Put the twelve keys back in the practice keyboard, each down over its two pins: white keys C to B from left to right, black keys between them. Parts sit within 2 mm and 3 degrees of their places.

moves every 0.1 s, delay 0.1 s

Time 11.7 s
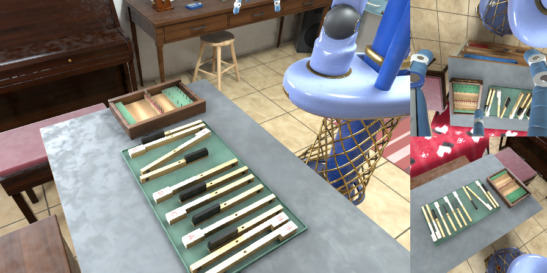C540 R543581525500600500513500401142t500418647i571541647m429541647e624508528

hold
B502502505
B506508517
B510517532
B514524547
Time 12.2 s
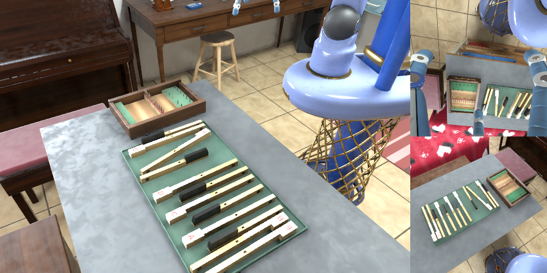C540 R540581517500600500518500402142t500418647i571541647m429541647e621508523

B518529558
B520533564
B521535567
B520533565
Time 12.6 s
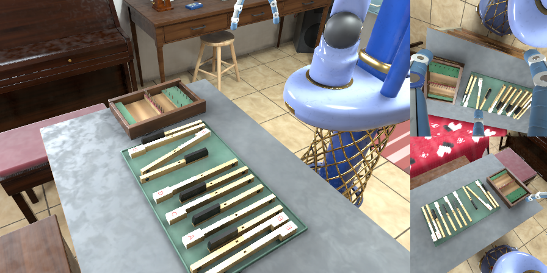C540 R535581484500600500537500407142t500418647i571541647m429541647e612508506

B518529558
B515524547
B511517533
B505508516
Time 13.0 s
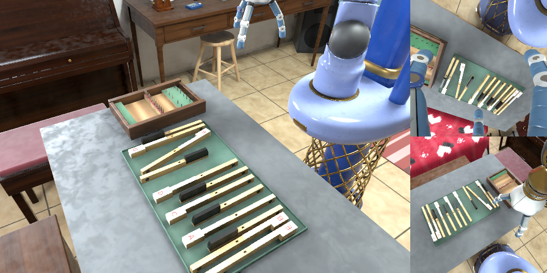C540 R534581459500600501550501413142t500418647i571541647m429541647e608508492

hold
hold
hold
R495503498t500501500i499500500m501500500
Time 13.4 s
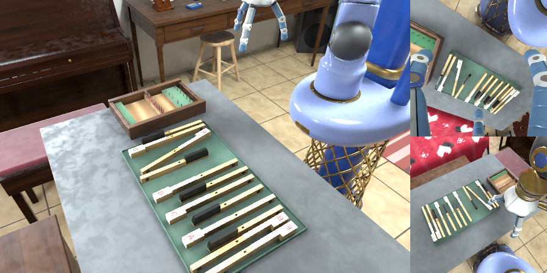C540 R535581458500600500550500414142t500418647i571541647m429541647e608508492

R488508498t500507500i494497500m506497500
R476516494t500512500i490494500m510494500
R467523491500500500500t500511500i491494500m509494500
R459526490t500509499i491495499m509495499e472499411
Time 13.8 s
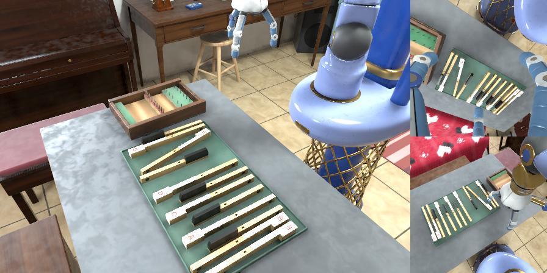C540 R525588456501600500550499414125t500429647i561535647m439535647e601506475

R453529490t500506500i491495500m509495500e462512408
R449533489500501502500t500505500i490495500m510495500e452523427
R449535489t500505500i490494500m510494500
R450535489t500507500i490494500m510494500
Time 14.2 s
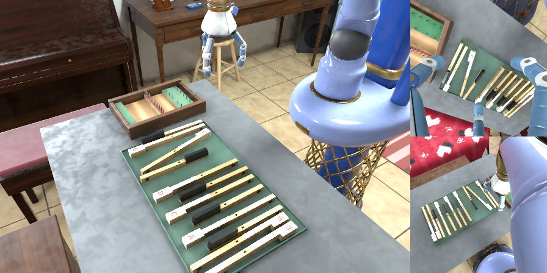C540 R504602452501600501550500413104t500437647i550529647m450529647e580514442

R451534489t500508500i490494500m510494500
R450534489t500508500i490494500m510494500
R449534489t500508500i490494500m510494500e453540487
R449535488499501501500t500508500i490494500m510494500
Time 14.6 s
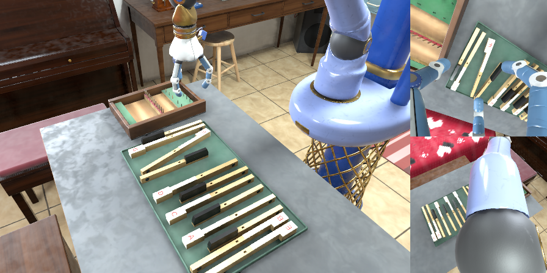C540 R482616447501600501550500413079t500447647i538522647m462522647e558531434

R452537488t500508500i489494500m511494500
R461542491t500510500i489494500m511494500
R472546493t500512500i489494500m511494500
R484542496t500512500i494496500m506496500
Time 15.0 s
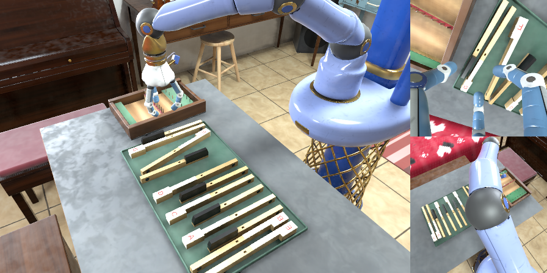C540 R465635443502600501549500413052t500459647i526515647m474515647e542550435

R493535499t500512500i495497500m505497500e491520496
R498524499t500513500i496498500m504498500e496512495
R500516499t500503499i495497498m505497498
Rt500512495i482490491m518490491
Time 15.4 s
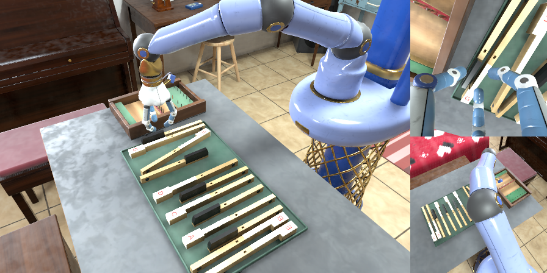C540 R463646443501600500549500413034t500472647i520512647m480512647e539556434

R500502500t500504500i499500500m501500500
R500500500t500508498i492496497m508496497
Rt500496502i509505504m491505504
Rt500499501
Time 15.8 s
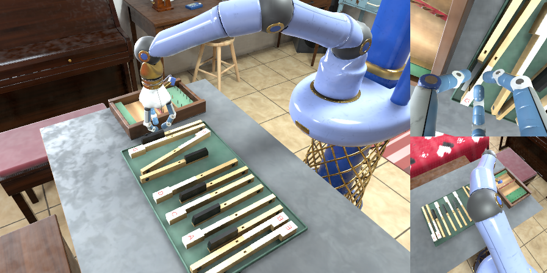C540 R463647443500600500549500413018t500479645i513508644m487508644e539556434

R501505501t500498502
R502511502501501501500
R501514502
R500513500
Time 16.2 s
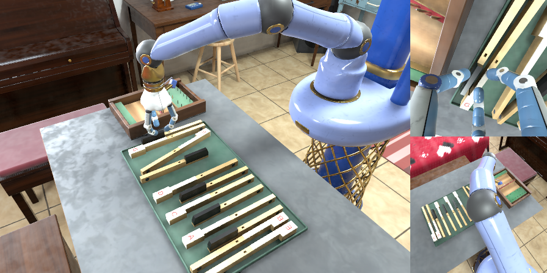C540 R463651444499600501548501412030t500477647i520512646m480512646e538558433

R500511500
R500508500
R500505500
hold
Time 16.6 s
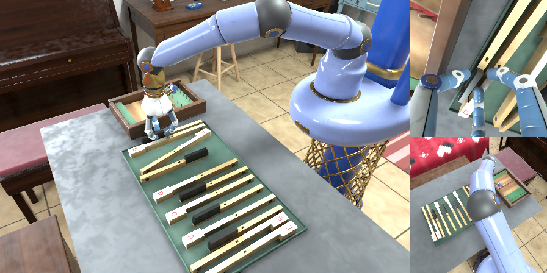C540 R463655444499600501548501412030t500477647i520512646m480512646e538559433

hold
Rt500505500i496498500m504498500
hold
Rt500505500i496498500m504498500
Rt500505500i496497500m504497500
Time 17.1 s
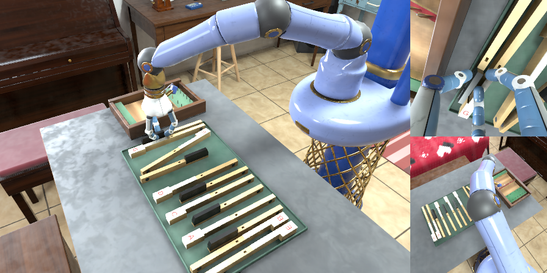C540 R463655444499600501548501412022t500481647i517510646m483510646e538559433

Rt500505500i496498500m504497500
Rt500505500i496497500m504497500
Rt500500499i496497500m504497500
Ri500499500m505497500
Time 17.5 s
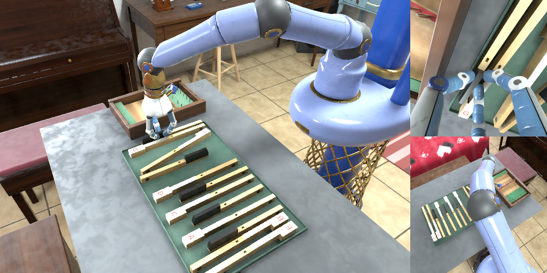C540 R463655444499600501548501412015t500484647i513508647m487508647e538559433

Ri501500500m505497500
Rt500501500m505496500
Rt500501500m506496499
Rt500501500m506495499
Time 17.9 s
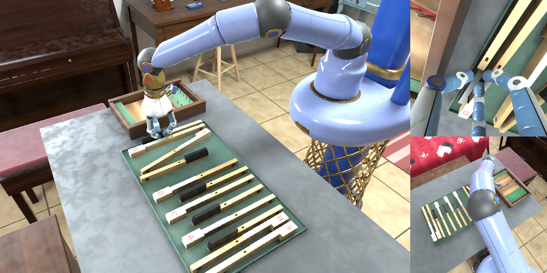C540 R463655444499600501548501412013t500483647i514508647m491506648e538559433

Rt500511495i486492492m515490490
Rt500524486i471483479m527482475
Rt500533477i464479465m535477460
Ri467481468m532478462
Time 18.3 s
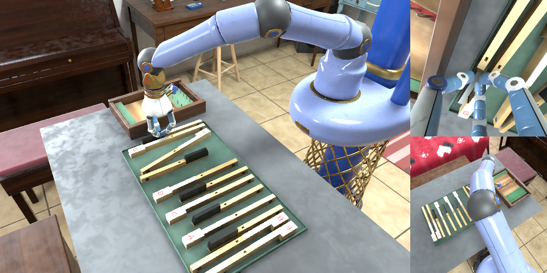C540 R463655444499600501548501412004t500485646i507505644m498505645e538559433

R500498500t500532478m532478463
R500495500500500499500t500531479
R500490500
R499485500501500499500
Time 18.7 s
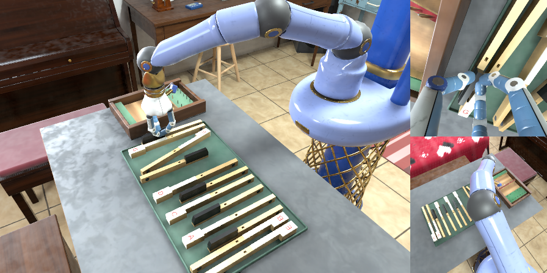C540 R463653443500600501548501412000t500489644i507504643m498504645e538559434

R500478500501500498500t500527481
R500471500501500497500t500523484i469485471
R500500500500500500500t500493504i504505504m498501502
Rt500496504i501503504m499500502
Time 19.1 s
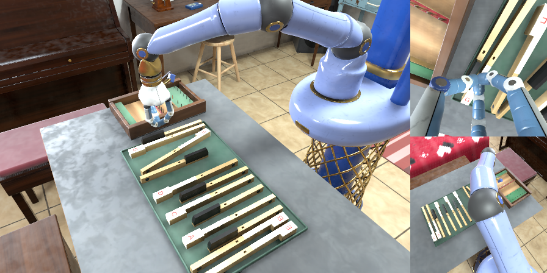C540 R463646443502600502548501412000t500492643i507501643m497502645e538556434

Rt500497504
Rt500501502i497501502
Rt500504501i495499501
Ri497499500m499500500
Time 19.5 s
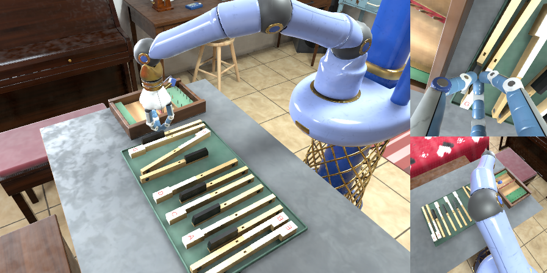C540 R463648443502600502548501412001t500490647i508504648m495503647e538557434

R500496500t500495500i505503499m492505500
R500491501t500489499i510506498m488507499
R500485501499499501500t500487499i512507499m487507499
R500479501m491505500
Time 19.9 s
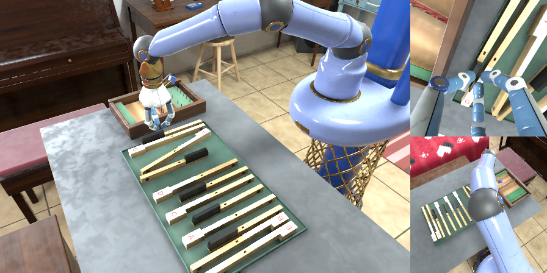C540 R463645444501600501549501413020t500481647i515508646m485509646e539555435

R500488501
R500509501499499500500
R500519500
R500515500500499501500e498507496
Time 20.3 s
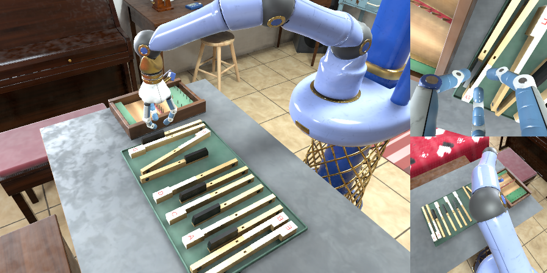C540 R463646444501600500550500413029t500477646i520511647m480511647e539554436

R500507500e500504496
Re500502498
hold
hold
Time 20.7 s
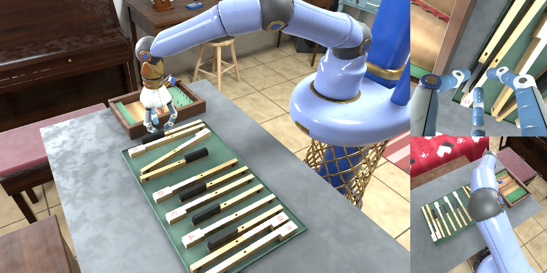C540 R463648444500600500550500414030t500477646i520511647m480511647e539556435

R500501500
R500505499
R500510498
R500514498
R500514499
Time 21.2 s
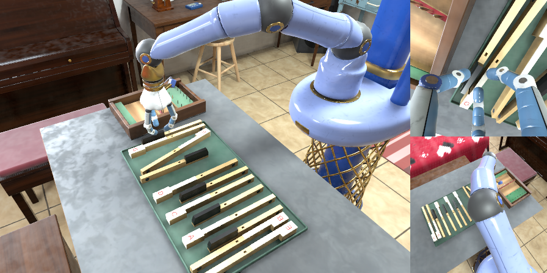C540 R463651443500600500550500414030t500477646i520511647m480511647e538558434

R500510500
R500507500
R501504500
hold
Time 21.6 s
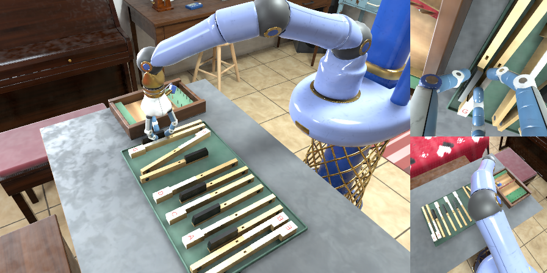C540 R463655443500600500550500413030t500477646i520511646m480511647e537559434

R500501500500500499500
Rt500502500i498499500m503499500
Rt500505500i496498500m504498500
Rm504498500
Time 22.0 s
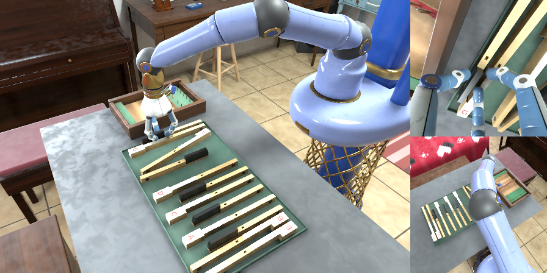C540 R463655443500600500550500413028t500478646i519511646m481511646e537560434

Rt500505500i496498500m504498500
Rt500505500i496498500m504498500
Rt500505500i496498500m504498500
Rt500501500i496498500m504498500
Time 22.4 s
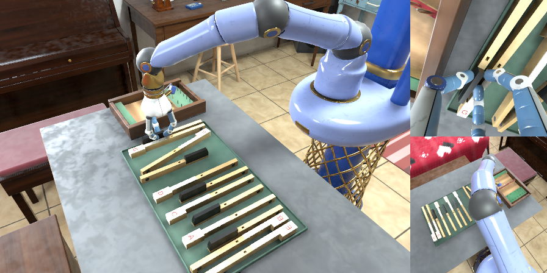C540 R463655443500600500550500413017t500484647i515509647m485509647e537560434

Rt500499500i501500500m504497500
Ri501500500m504497500
Rm504497500
Rm505497499
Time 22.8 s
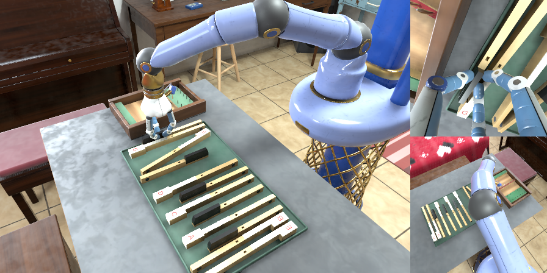C540 R463655443500600500550500413015t500483647i514508646m489507647e537560434

Rm505496499
Rm505496499
Rm505496499
Rt500508496i492496496m508494494
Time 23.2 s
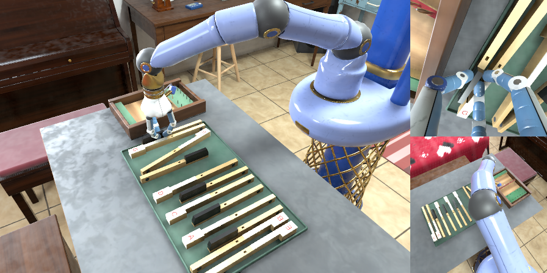C540 R463655443500600500550500414013t500482647i514508646m493506647e537560434

Rt500521489i477487485m523486482
R500499500t500532479i466481470m532479466
R500496500t500533477i468481468m533478463
R500493501t500532478i469481469
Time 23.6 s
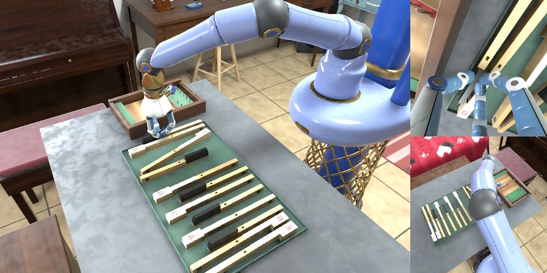C540 R463655443501600500550500413004t500485646i507506643m497506645e537559434

R500487501500500499500
R500481500501500498500
R500473499502500497500
R500468499502500497500t500530479
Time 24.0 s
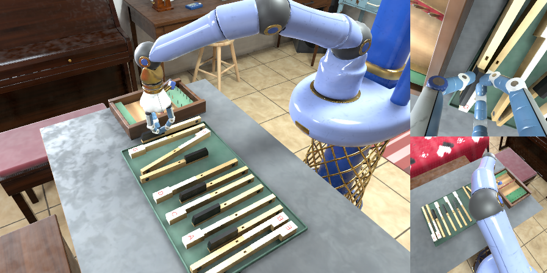C540 R463648443502600501550500413004t500486645i507506643m498507645e538557435

R500465501
R500465501501500498500e503492502
R500472500501499498500
R500483499501499498500
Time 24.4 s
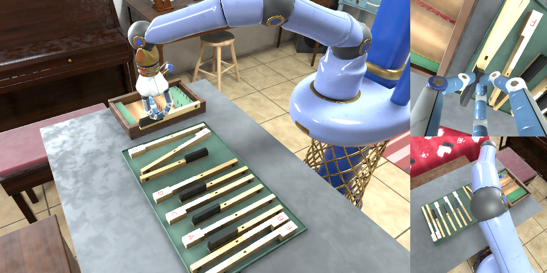C540 R463633443505600503550500413004t500487645i507506643m498507645e539553436

R500492500
R501497501
hold
hold
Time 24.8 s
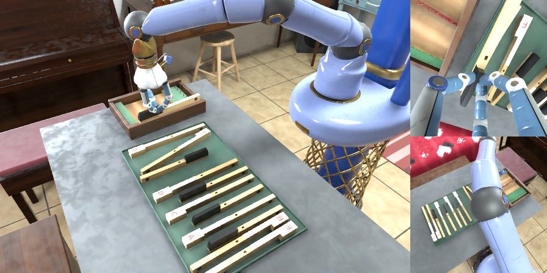C540 R463630443506600503551500414004t500487645i507506643m498507645e539552437

R500500502500505499500
R500500504499512498500
R500500509499522497500
R502500514498532496500
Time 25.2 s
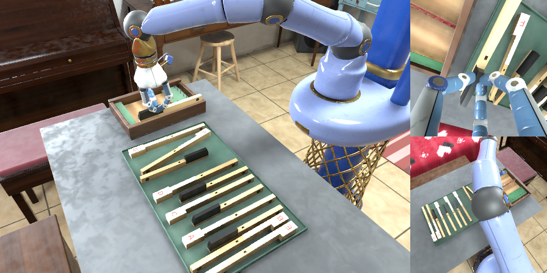C540 R463630445508600502539498408004t500487645i507506643m498507645e538554439

R502500516497540496500
R503500518497546496500e496501508
R503500519498547498500
R504500519499547499500
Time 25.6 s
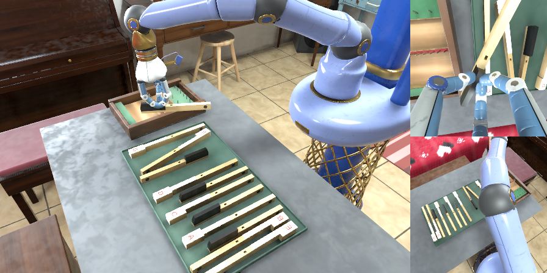C540 R465630452511599491477494403004t500487645i507506643m498507645e537553442

R504499519499547499500
R504499518500547500500e507491496
R504499518500547500500e508493492
R504500518500547500500
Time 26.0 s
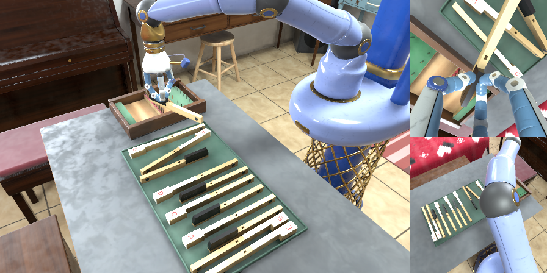C540 R466630459502599485418493443004t500487645i507506643m498507645e539549441

R504500518500547499500
R504500517500547499500
R504500517500547500500e506500488
R504502517501547500500e505504486
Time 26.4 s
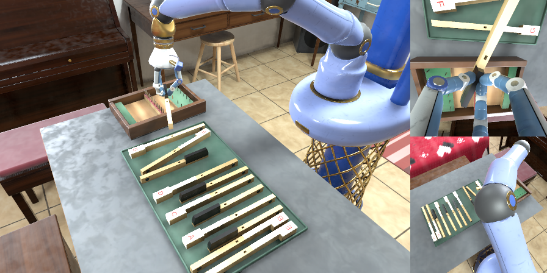C540 R468631467492599486401494511004t500487645i507506643m498507645e542547437

R504505516501547499500e503506487
R503506515500545500500e502508487
R502508512500540500500e501510488
R502509508500532500500e500510490
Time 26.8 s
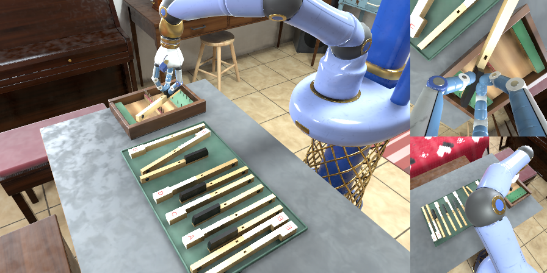C540 R469633475486599495431494572004t500487645i507506643m498507645e543551432

R502508506500521500500
R501506505500512500500
R500504503
R500503501
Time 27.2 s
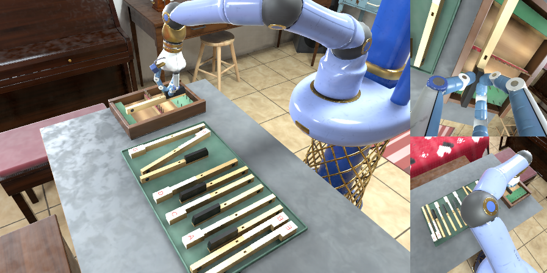C540 R470636477485599499455494589004t500487645i507506643m498507645e542553431

R501501500500500501500
hold
hold
hold
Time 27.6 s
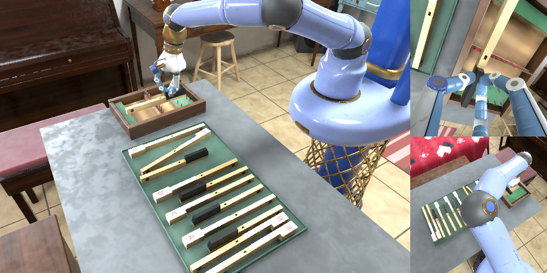C540 R470637477484599499455494589004t500487645i507506643m498507645e542553430

R500500500
R500502500500501499500
R499504500501502498500
R499505500
R500505499
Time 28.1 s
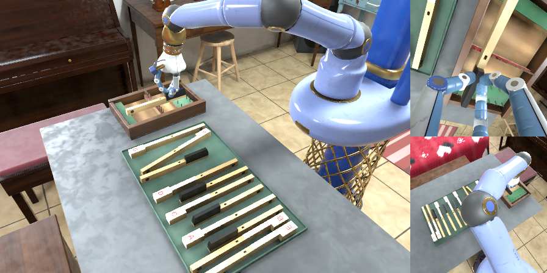C540 R470638477486599500456494590004t500487645i507506643m498507645e541555430

R500505500
R500505500
R500504501
R500504501
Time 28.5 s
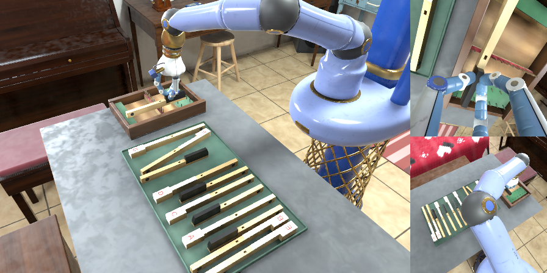C540 R469640477486599500456494590004t500487645i507506643m498507645e541556430

R500504500
R500504500
R501503500
R501503500
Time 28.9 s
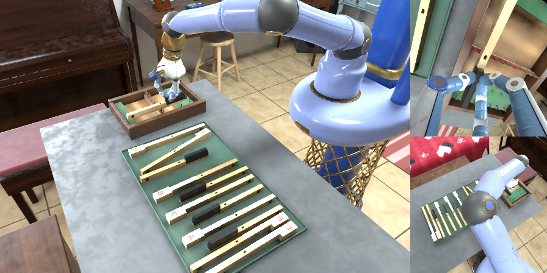C540 R470642477486599500456494590004t500487645i508506643m498507645e540556430

R500504500
R500504500
R500503500
R500503500
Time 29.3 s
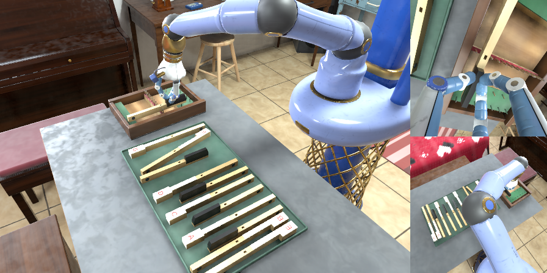C540 R470644477486599500456494590004t500487645i508506643m498507645e540557430

R500503501
R500504500
R500503500
hold
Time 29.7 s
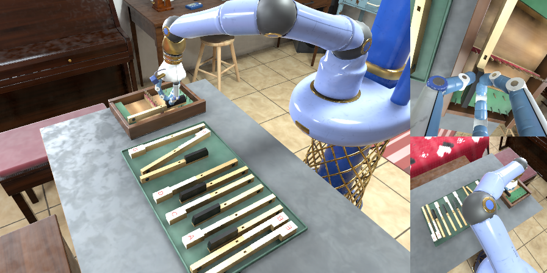C540 R470646477486599500456494590004t500487645i507506643m498507645e540558430

hold
Rt500522487i476485481m524482477
Rt500507497i492495496m508494495
Rt500499500i501500500m499500500
Rt500499500i501501500m499501500
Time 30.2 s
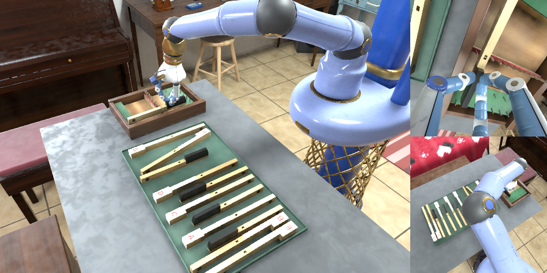C540 R470646477486599500456494590005t500485646i508506644m498507645e540558430

Rt500499499i501501499m499501499
Rt500499499i501501499m499501499
Rt500494500i505503500m493503500
Rt500492501i506503502m487504501
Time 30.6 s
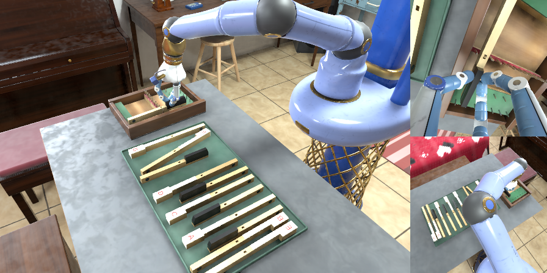C540 R470646477486599500456494590011t500483645i511508644m495509645e540558430

Rt500494501i507503502m487503501
Rt500499501m491501501
R500499500i504501501m495500501
R501493499t500501500i503501501
